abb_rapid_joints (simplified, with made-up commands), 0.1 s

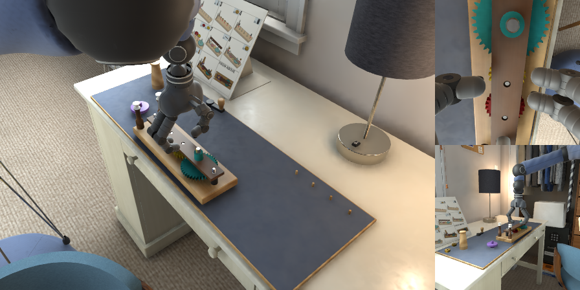R joints 102 48 -118 118 -68 -1 -33, 643 -269 87, -1 2 -100, -98 -19 1, 47, tips 0 -36 158, 15 34 160, -15 34 160. Torso joints 705. Base. Camera 402 -949 701, 33 67 -66, 89 -45 -1
MoveAbsJ [102.0,47.9,-118.4,118.5,-68.5,-1.3,-32.6], v10, fine, tool0;
g_MoveTo 47.2;
Set_thumb [0.0,-35.5,158.4];
Set_index [15.2,34.2,159.9];
Set_middle [-15.2,34.1,160.2];
Set_torso [705.0];
Set_base [0.0,0.0,0.0];

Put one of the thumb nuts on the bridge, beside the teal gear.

MoveAbsJ [104.5,46.9,-117.2,119.3,-70.2,1.4,-30.6], v200, fine, tool0;
g_MoveTo 38.4;
Set_thumb [0.0,-31.3,159.2];
Set_index [15.2,29.7,160.6];
Set_middle [-15.2,30.0,160.2];
Set_base [-0.1,0.0,0.0];
